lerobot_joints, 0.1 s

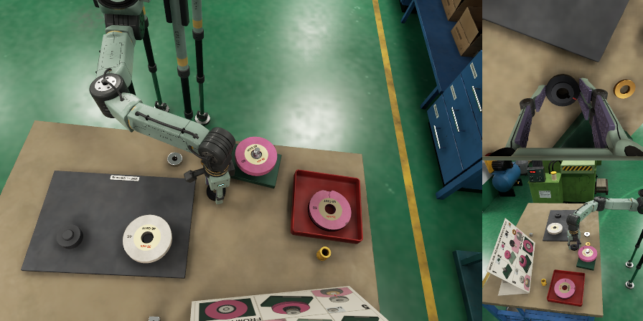R joints -12 96 -80 62 91 -102 -45, 694 440 18, 0 0 -100, -87 -50 0, 56. Torso joints 576. Camera 1104 543 951, -49 -5 -87, -22 97 7
{"j1.pos": -12.3, "j2.pos": 96.5, "j3.pos": -80.2, "j4.pos": 61.8, "j5.pos": 91.1, "j6.pos": -101.9, "j7.pos": -45.2, "grip.pos": 47, "t1.pos": 575.6}

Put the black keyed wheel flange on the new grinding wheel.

{"j1.pos": -12.5, "j2.pos": 96.9, "j3.pos": -79.8, "j4.pos": 61.4, "j5.pos": 91.2, "j6.pos": -102.4, "j7.pos": -45.3, "grip.pos": 39, "t1.pos": 575.7}
